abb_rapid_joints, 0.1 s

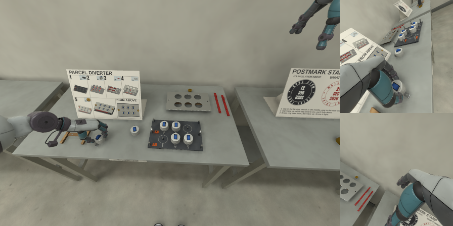R joints -2 121 18 103 -77 50 -152, 669 -466 491, 0 0 -100, 100 0 0, 119, tips 21 -14 152, 30 130 154, 6 130 155. L joints 95 88 -114 116 99 -27 -37, 475 414 37, 0 -1 -100, -64 76 0, 40, tips 22 -27 153, 30 -88 155, 6 -88 155. Torso joints 539. Base. Head 3 50. Camera 143 3 663, 64 3 -77, 4 -100 0
T_ROB_R: MoveAbsJ [-1.7,121.2,18.3,103.3,-77.0,49.8,-152.4], vmax, fine, tool0;
T_ROB_R: g_MoveTo 119.0;
T_ROB_R: Set_thumb [21.3,-13.6,151.9];
T_ROB_R: Set_index [30.0,129.6,153.6];
T_ROB_R: Set_middle [5.7,130.3,154.5];
T_ROB_L: MoveAbsJ [95.3,88.1,-114.4,115.7,98.8,-27.4,-36.5], vmax, fine, tool0;
T_ROB_L: g_MoveTo 40.2;
T_ROB_L: Set_thumb [21.9,-27.1,152.9];
T_ROB_L: Set_index [29.9,-87.8,154.7];
T_ROB_L: Set_middle [5.8,-87.7,154.6];
Set_torso [539.1];
Set_base [0.0,0.0,0.0];
Set_head [2.6,50.0];

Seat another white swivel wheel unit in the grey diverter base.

T_ROB_R: Set_thumb [21.2,-13.5,151.9];
T_ROB_L: MoveAbsJ [95.7,88.6,-113.9,116.2,98.7,-28.3,-36.2], vmax, fine, tool0;
T_ROB_L: g_MoveTo 25.3;
T_ROB_L: Set_thumb [23.4,-52.6,146.4];
T_ROB_L: Set_index [29.5,-69.8,150.2];
T_ROB_L: Set_middle [5.7,-78.2,151.6];
Set_base [-0.1,0.1,0.0];
